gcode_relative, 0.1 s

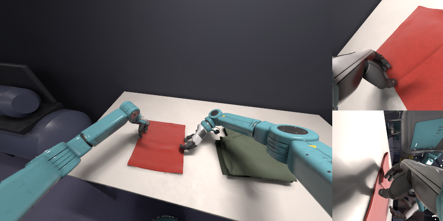R 486 -103 836, 19 66 -73, -90 41 14, 38, tips 15 20 124, 21 73 125, 4 74 125. L 549 139 839, -29 6 -96, -93 20 30, 38, tips 15 -20 124, 21 -73 125, 4 -74 125. Base. Head 0 42. Camera 146 0 1386, 74 0 -67, 0 -100 0

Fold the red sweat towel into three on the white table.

T1 G91 G1 X3.7 Y-1.7 Z5.1 A0.0 B0.0 C0.0 S40.9
T1 M100 (index) 0.0 1.1 0.0
T1 M100 (middle) 0.0 1.0 0.0
T2 G91 G1 X4.3 Y-0.8 Z4.4 A-0.2 B-0.6 C0.0 S41.1
T2 M100 (index) 0.0 -1.5 0.0
